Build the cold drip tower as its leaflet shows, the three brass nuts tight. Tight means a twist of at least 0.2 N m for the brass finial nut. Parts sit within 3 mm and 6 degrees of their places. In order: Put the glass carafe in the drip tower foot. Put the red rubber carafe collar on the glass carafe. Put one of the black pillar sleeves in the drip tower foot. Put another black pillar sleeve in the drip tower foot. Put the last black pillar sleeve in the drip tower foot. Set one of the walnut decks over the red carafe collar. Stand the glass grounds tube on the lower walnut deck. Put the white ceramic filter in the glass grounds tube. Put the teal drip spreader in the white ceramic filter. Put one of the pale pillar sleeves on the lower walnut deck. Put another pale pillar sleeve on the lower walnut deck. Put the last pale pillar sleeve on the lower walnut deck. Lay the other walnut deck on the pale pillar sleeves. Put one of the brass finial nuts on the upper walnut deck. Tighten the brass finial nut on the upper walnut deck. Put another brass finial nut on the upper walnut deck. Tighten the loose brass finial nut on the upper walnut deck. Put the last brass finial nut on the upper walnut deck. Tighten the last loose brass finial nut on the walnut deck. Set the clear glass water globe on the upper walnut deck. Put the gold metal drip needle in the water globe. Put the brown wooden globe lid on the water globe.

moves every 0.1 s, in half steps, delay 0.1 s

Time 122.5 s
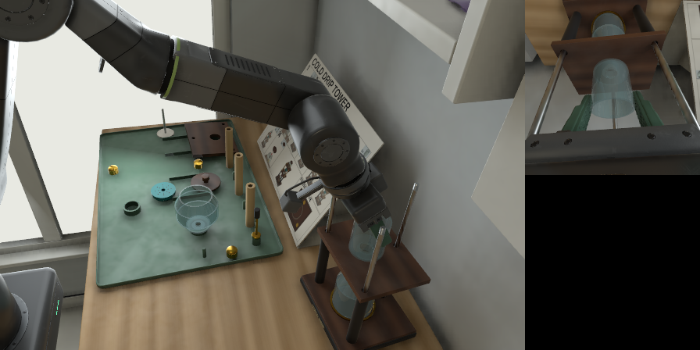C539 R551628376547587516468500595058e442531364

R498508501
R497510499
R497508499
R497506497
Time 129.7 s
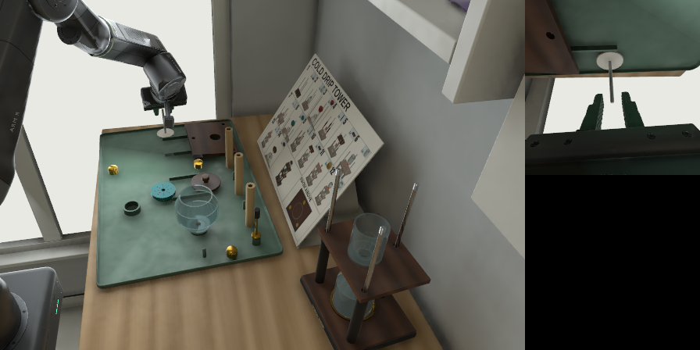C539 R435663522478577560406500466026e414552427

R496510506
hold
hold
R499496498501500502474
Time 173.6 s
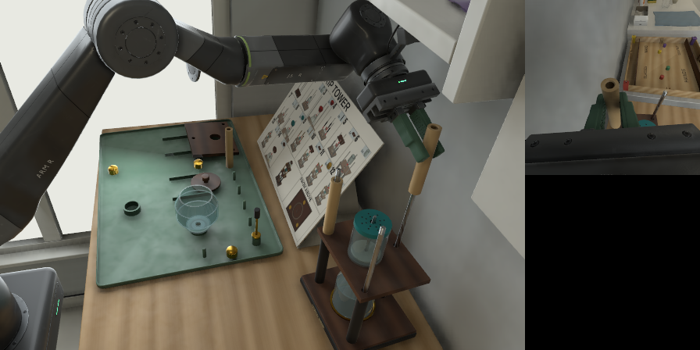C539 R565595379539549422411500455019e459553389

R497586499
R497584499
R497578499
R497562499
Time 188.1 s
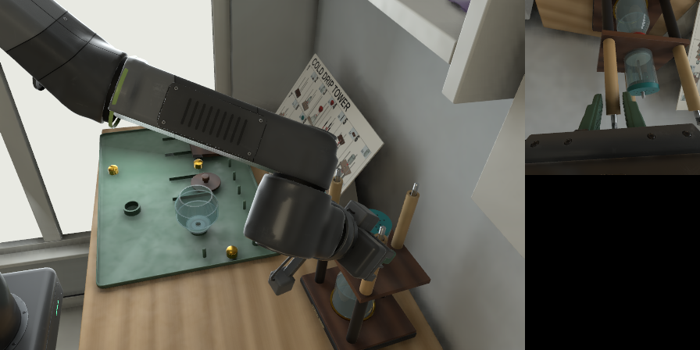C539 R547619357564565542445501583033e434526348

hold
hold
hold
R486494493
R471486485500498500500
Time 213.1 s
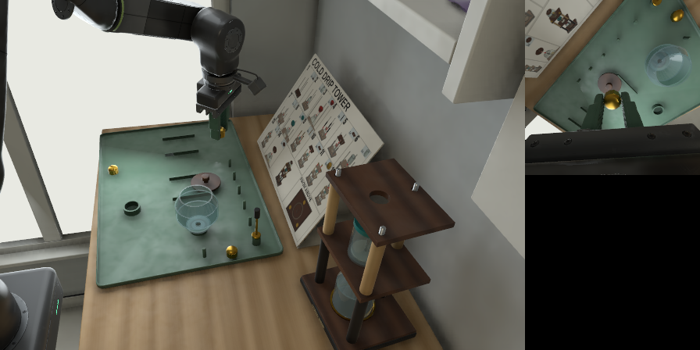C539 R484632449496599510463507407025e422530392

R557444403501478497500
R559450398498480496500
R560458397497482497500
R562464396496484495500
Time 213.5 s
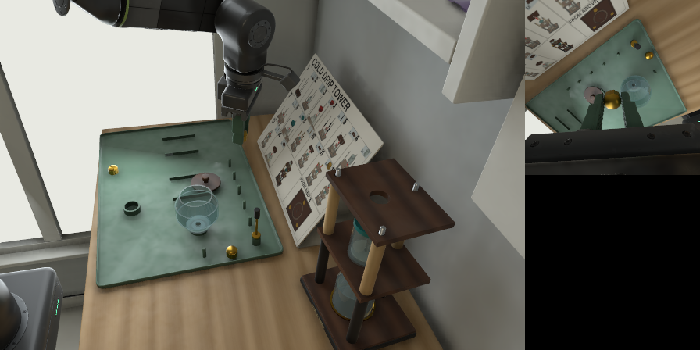C539 R495622430496599509476508403025e423527384

R566466399495484494500
R569464402493484494500
R574462407491486495500
R574460413494490496500
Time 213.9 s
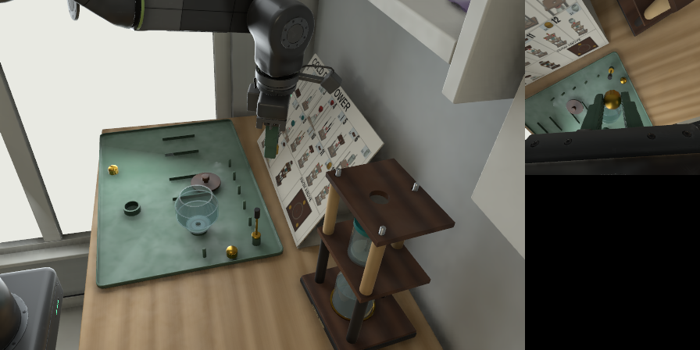C539 R512614407499600504489504401025e430527375

R577456423494492496500
R575458434494494496500
R567472449
R555484461499498498500
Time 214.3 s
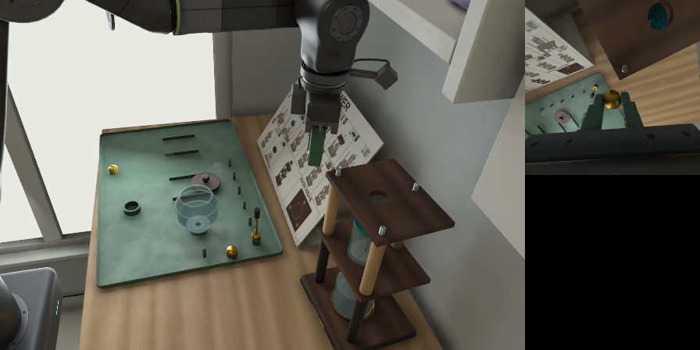C539 R527606393500600501494501400025e437530373

R538492473
R522498485
R508500494
hold
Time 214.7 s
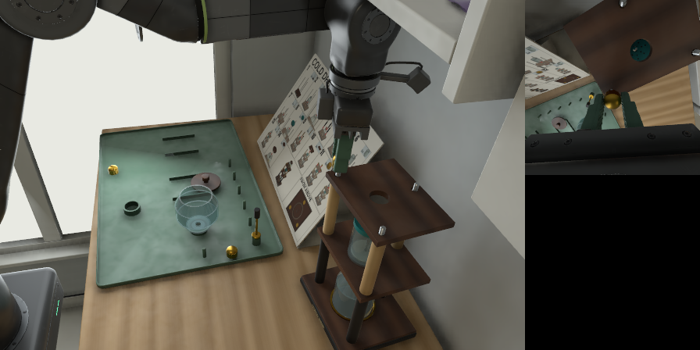C539 R534605389501600501495501400025e443534372

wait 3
R498498501
hold
R496498502
hold
R497498499
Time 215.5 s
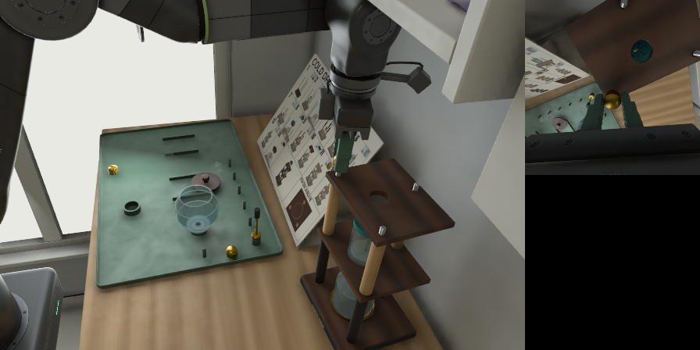C539 R534605389501600501495501400025e444534372

hold
R499500498
R497504499
R496506500
R496506500
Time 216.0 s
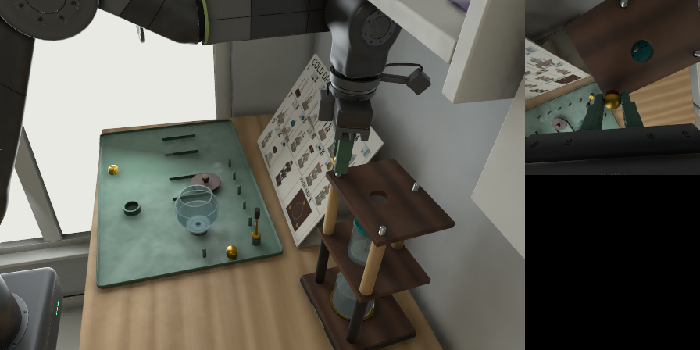C539 R534606389501600501495501400025e444534372

R497506499
R499508498
R499508498
R499506498
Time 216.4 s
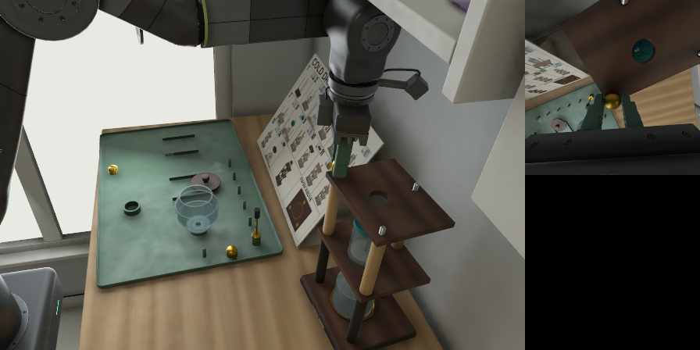C539 R534608389501600501495501400025e444534372

R497504499
R497502497498500501500
R497498499500500500500
hold
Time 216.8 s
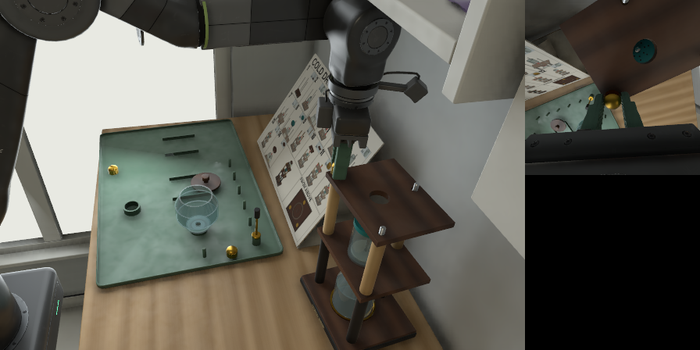C539 R534609389501600501495501400025e444534372

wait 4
R498498496498548501500
R497500495498596501500
R496500495499614498500
R496500495499616498500
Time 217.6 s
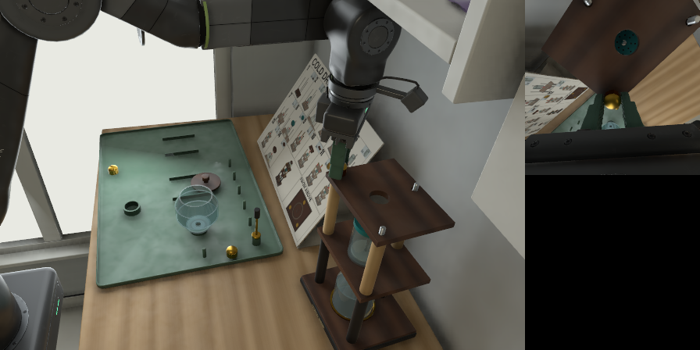C539 R534609389501600500452501412025e444534372

R496500495500618500500
R497498495498618501500
R497498495498618501500
R497498495500618500500
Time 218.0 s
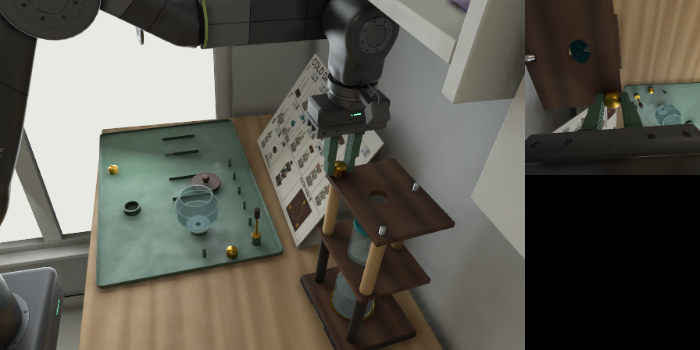C539 R535609390501600499402501481024e444534373

R497498495500616500500
R495498494500616500500
R495498494500618500500
R495498494500618500500
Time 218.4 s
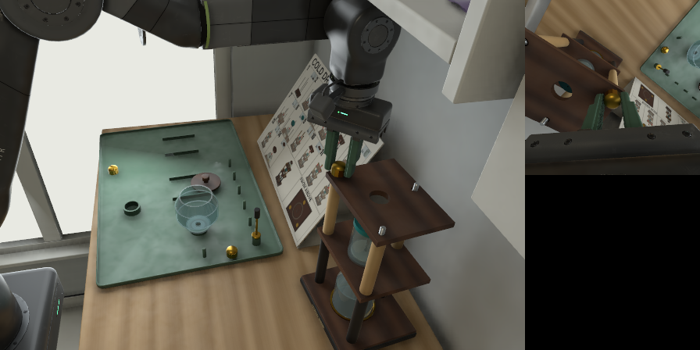C539 R535609389501600499429501571024e444535373

R494498492498616501500
R492498493498616501500
R493498494500618500500
R493498494500618500500
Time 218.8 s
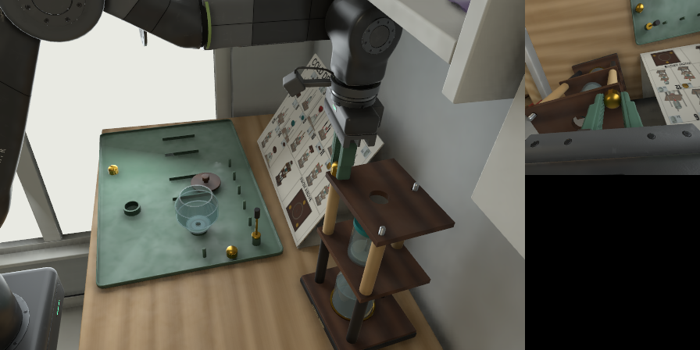C539 R535609388500600499508501600024e444535372

R494498496498616501500
R492498497501616502500
R492498497500618500500
R492498497500618500500
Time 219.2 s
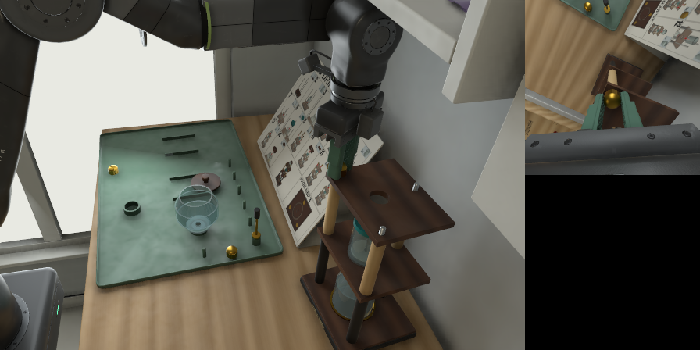C539 R535609388499600500574501567024e445535372

R493498499500616500500
R493498499500616500500
R493500499500616500500
R496500500500618500500
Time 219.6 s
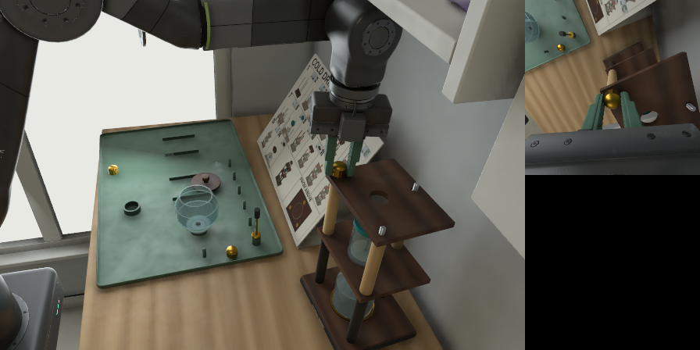C539 R534609388499600500599501486024e444535372

R496500500500618500500
R496500500500608500515
R497500499500568500511
hold
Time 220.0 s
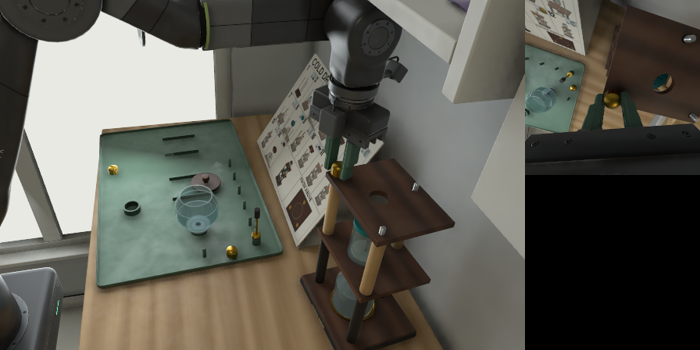C539 R534609389500600500559501419024e444535372

R497500499500504500500
hold
hold
R497498499500492500500
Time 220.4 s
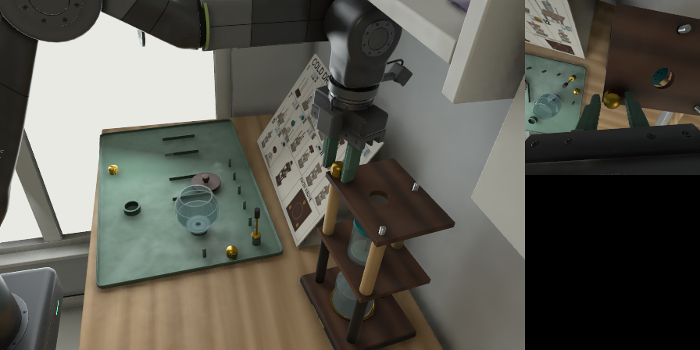C539 R534609389499600500555501417035e445535372

R497498499500450500500
R499498498500406500500
R499498498500386500500
R499500498500382500500
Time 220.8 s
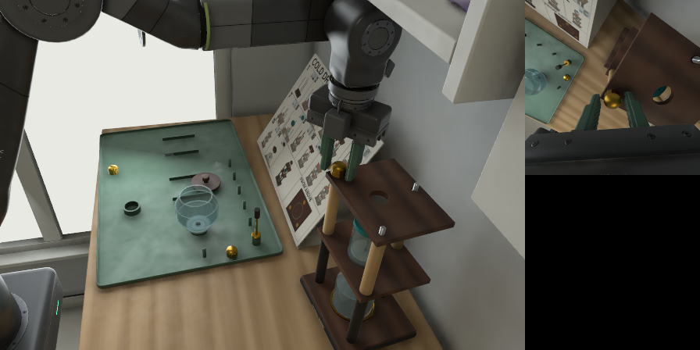C539 R534609388499600500587501450035e445535372

R497498499500380500500
R497498499500380500500
R497498499501380502500
R499498498501382502500
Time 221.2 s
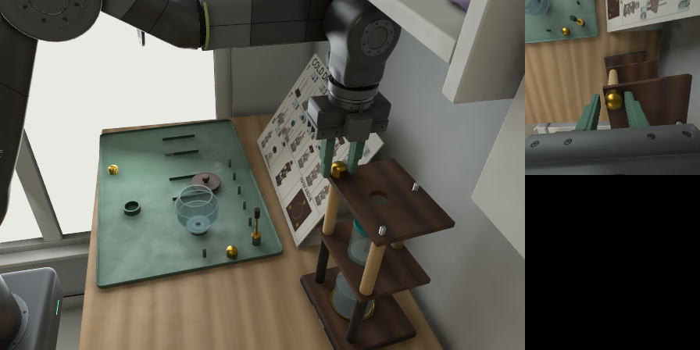C539 R534609388499600499593501537035e444535372

R499500498500382500500
R497500499500380500500
R496498500500380500500
R497498499501380502500
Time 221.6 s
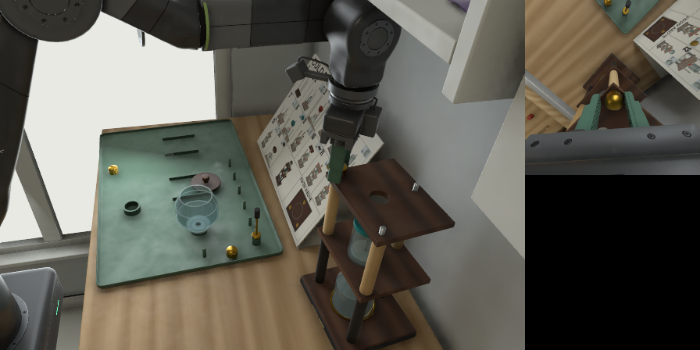C539 R535610388499600499529501596035e445535372

R497500499501382502500
R500500500500382500500
R499498498500380500500
R497498499500380500500
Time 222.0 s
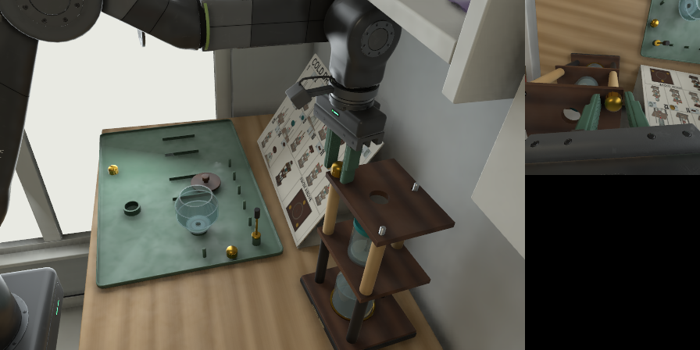C539 R535610388500600499444501583035e445535372

R497500499500382500500
R497498499500382500500
R497498499500380500500
R497498499500380500500
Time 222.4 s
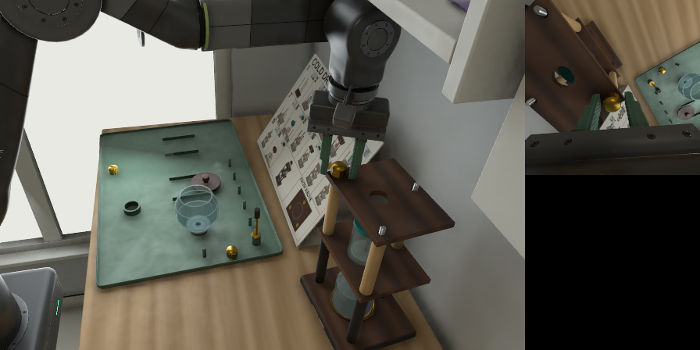C539 R535610388500600499400501509035e444535372

R497498499500380500500
R497498499500382500500
R497498499500382500500
R497500499500380500500
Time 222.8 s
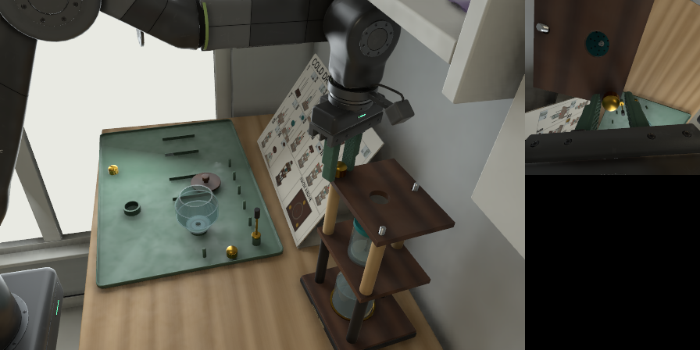C539 R534610389501600500431500428035e444534372

R497500499500380500500
R497498499500390500465
R497498499500430500500
hold
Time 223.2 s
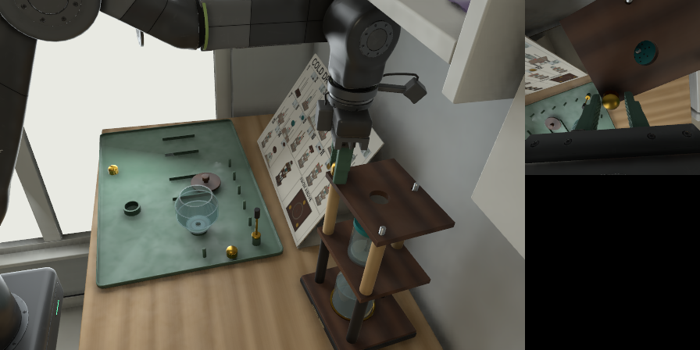C539 R534610388500600500506500400035e444534372

R497498499500496500500
R498498496
hold
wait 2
R498500496498550501500
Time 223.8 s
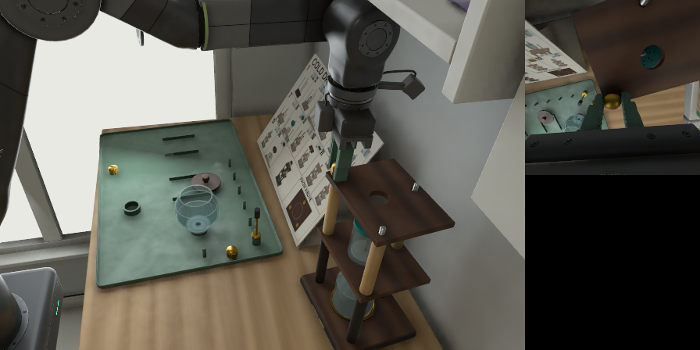C539 R534610389500600500512500401025e444534372

R499500498500600500500
R498500496499620498500
R498500496497622499500
R498500496500622500500
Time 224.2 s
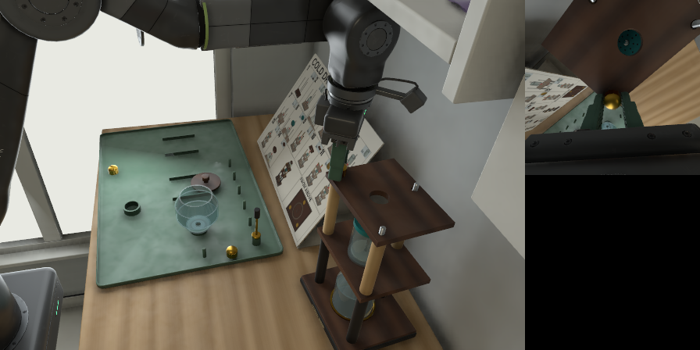C539 R534610389501600500456500410025e444534372

R497500495500622500500
R497500493498622501500
R497498493498622501500
R496498491500622500500
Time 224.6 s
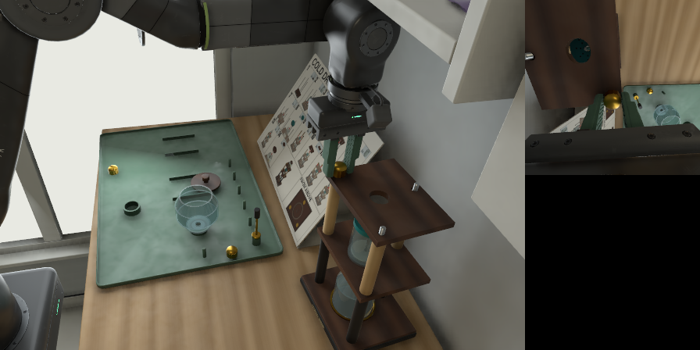C539 R535610390501600500402501479025e444535373

R494498492500622500500
R494498492498622501500
R494498492498622501500
R493498494498622501500
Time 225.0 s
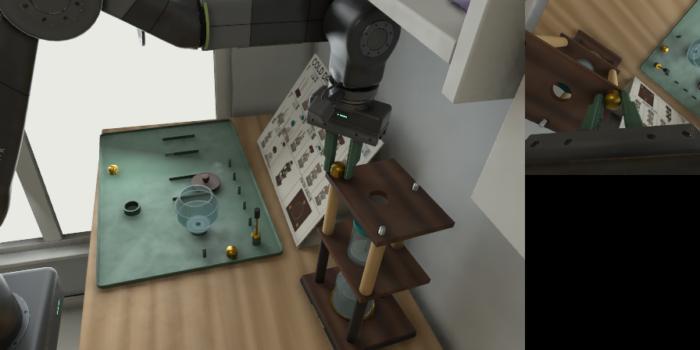C539 R535610389501600500422501563025e444534372

R494498496500622500500
R497498497500622500500
R498498496500620500500
R498498496500620500500
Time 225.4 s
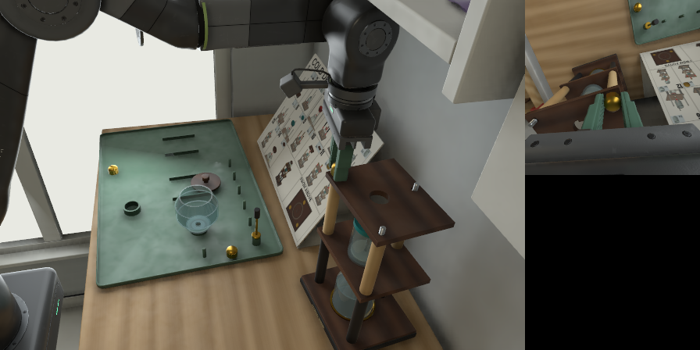C539 R535610388500600499512501599024e444534373

R497498495500622500500
R497498495500622500500
R497498495500622500500
R497498495500622500500
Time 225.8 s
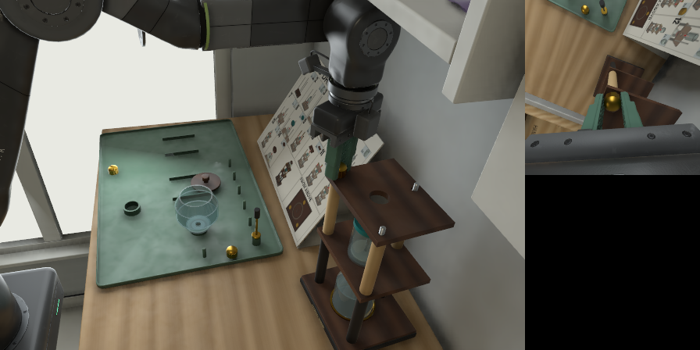C539 R534610389499600499578501562024e444535373

R497498493499620498500
R495498494499620498500
R495498494499622498500
R495498494500622500500
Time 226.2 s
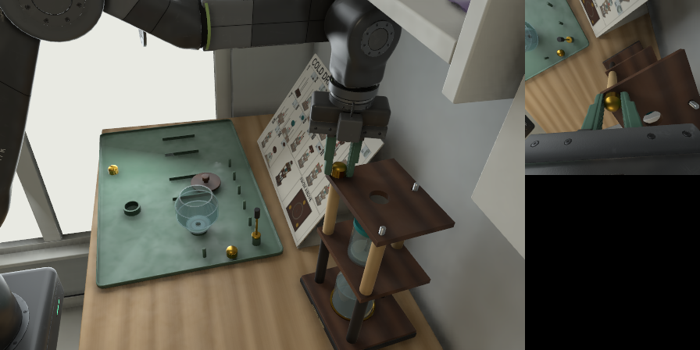C539 R534610389500600500598500478024e445535373

R493498494500614500514
R493498494498572501511
R493498494498526501500
hold
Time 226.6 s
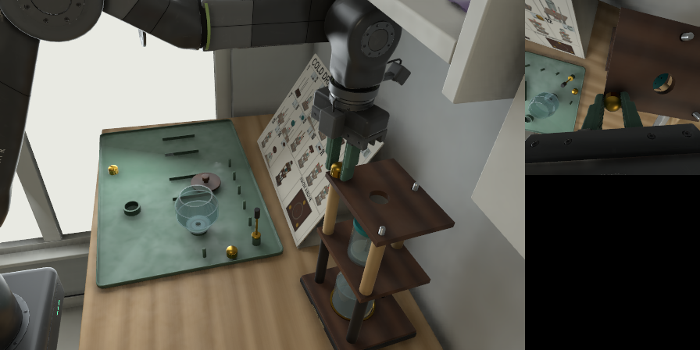C539 R535610389500600500556500417024e444535372

R493498494500502500500
hold
R500500500500492500500
R500500500500450500500
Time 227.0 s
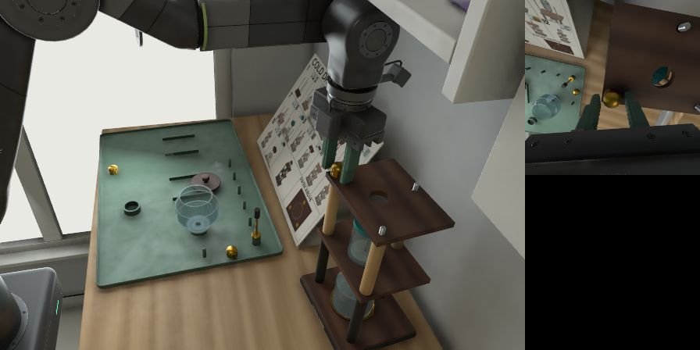C539 R534610388500600500555500416035e444534372

R498498501500406500500
R497498499500386500500
R497498499500382500500
R497498499500380500500
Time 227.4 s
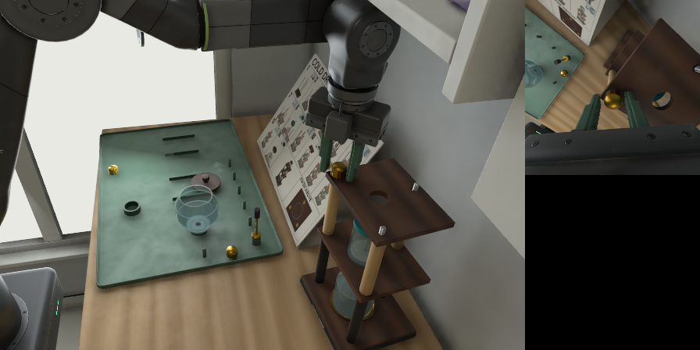C539 R534610388500600500596500471035e444534372

R498498501500380500500
R498498501500380500500
R499500498500380500500
R499500498498382501500
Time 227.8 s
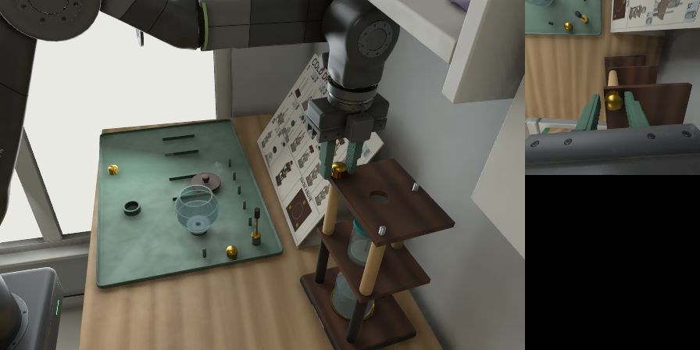C539 R534610388500600500588500547035e444534372

R497498499498382501500
R497498499501380502500
R497498499501380502500
R499498498500382500500
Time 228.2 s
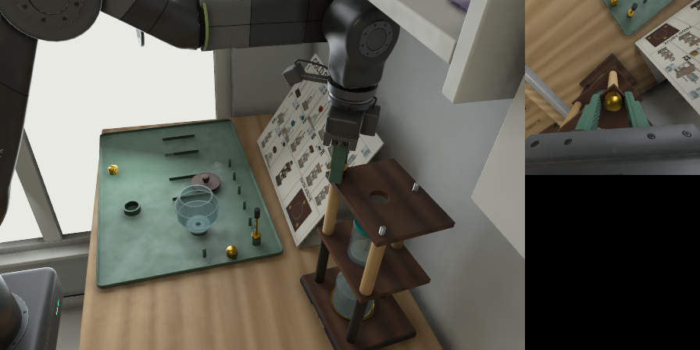C539 R534610388500600499519501598035e444535372

R498498501500382500500
R497498499500380500500
R497500499500380500500
R497498499500382500500
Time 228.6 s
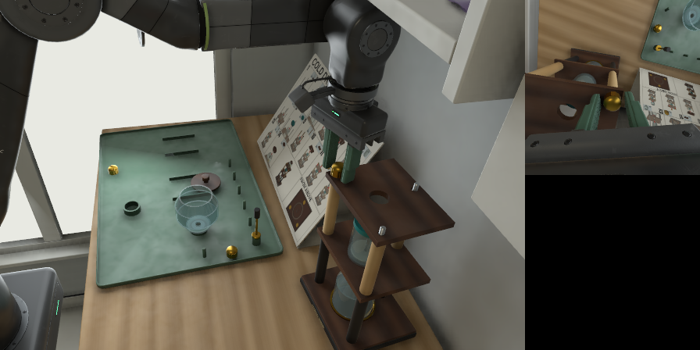C539 R535610389500600499435501576035e444535372

R497498499500382500500
R497498499500380500500
R497500499498380501500
R497500499500380500500
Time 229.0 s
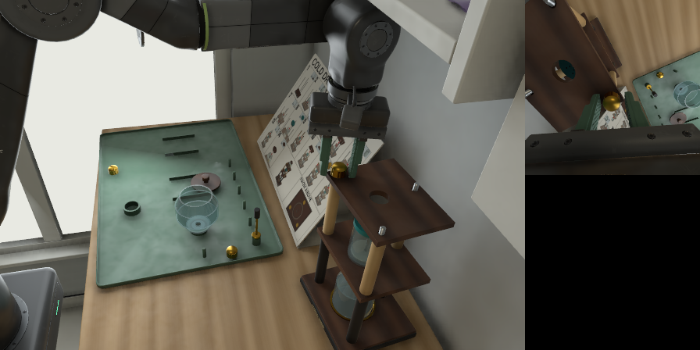C539 R535610389500600499400500497035e444535372

R497498499500380500500
R498498496500382500500
R497498499500382500500
R497498499500382500500
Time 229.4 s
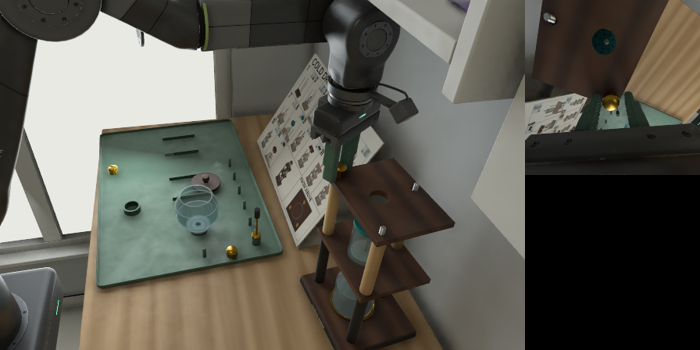C539 R534610389501600499439500420035e444535372

R497498499500388500465
R499498498500430500500
R499500498500474500500
hold
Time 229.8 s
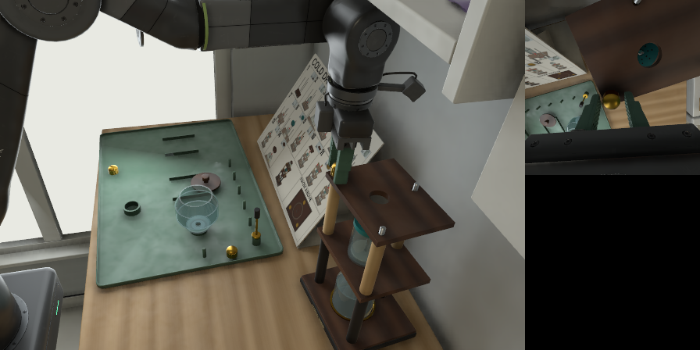C539 R534610389500600500509500400029e444535372

hold
hold
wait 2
R498500496500552500500
R498500496500602500500
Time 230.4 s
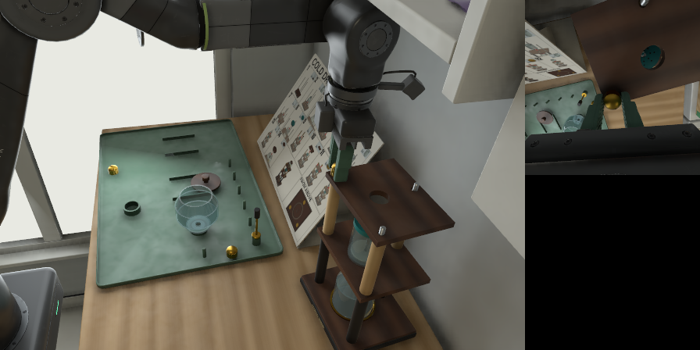C539 R534610389500600500507500400025e444535372

R498500496500620500500
R498500496500620500500
R498500496500622500500
R498500496500622500500
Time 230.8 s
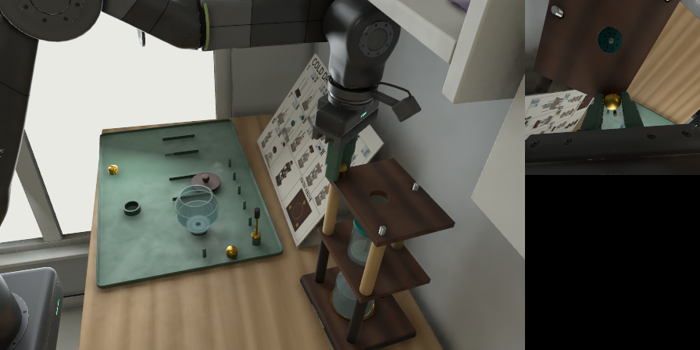C539 R535610389500600500421500439025e445535373

R497500495499622498500
R497500495499622498500
R497500495500622500500
R496500495500622500500
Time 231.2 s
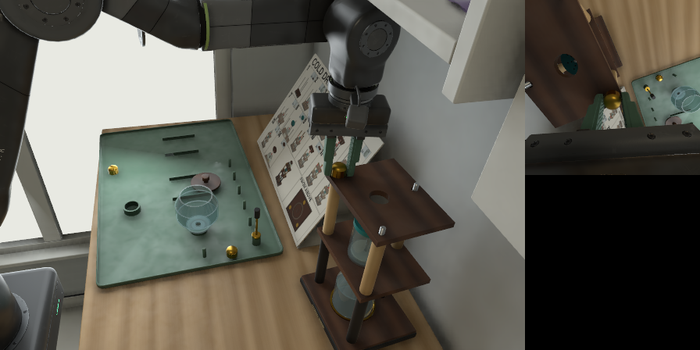C539 R535610389501600499401501512025e444535373

R495500494500622500500
R495500494498622501500
R493500494498622501500
R493500494500622500500
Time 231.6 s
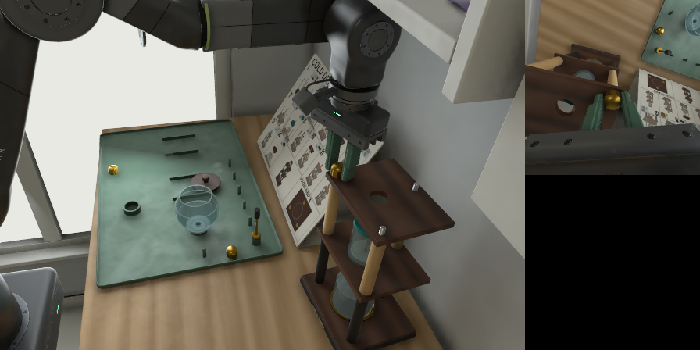C539 R535610389500600499447501585025e445535373

R492500497500622500500
R494500496500622500500
R497500497500622500500
R498500496500620500500
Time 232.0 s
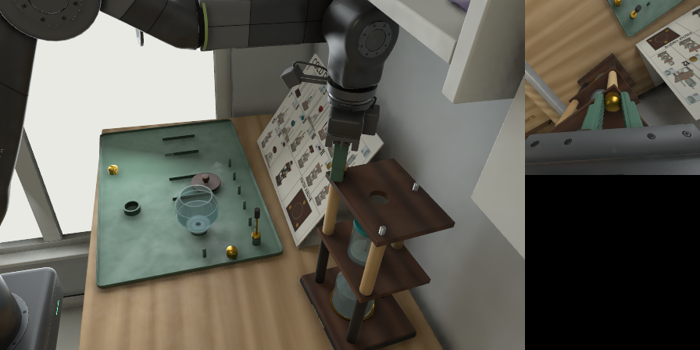C539 R534610389500600499544501590024e444535373

R498500496500620500500
R497500495500622500500
R497500495500622500500
R497500495500620500500
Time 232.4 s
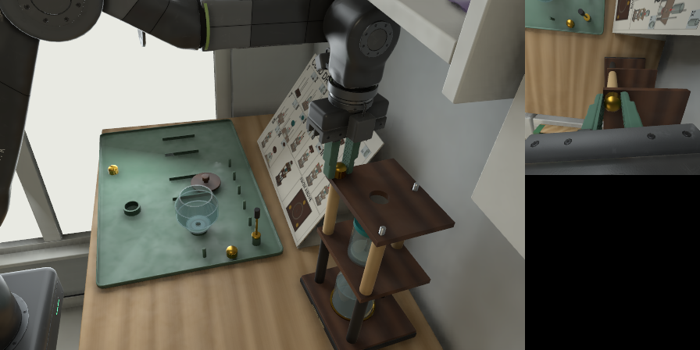C539 R534610389499600500595501533024e445535373

R497500495500620500500
R497500493499622498500
R495500494499622498500
R495500494499614498514
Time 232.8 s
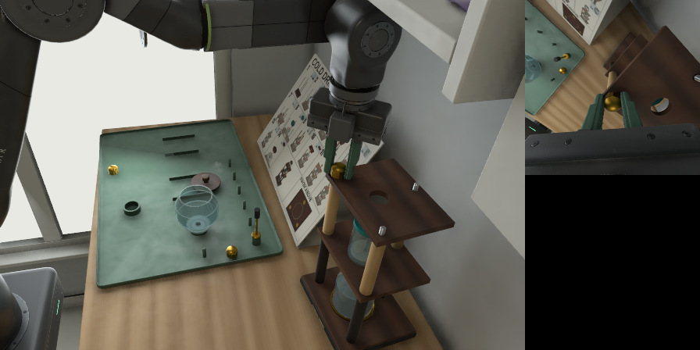C539 R535610389500600500585500447024e445535373

R493500494500572500511
hold
hold
R500498500500492500500
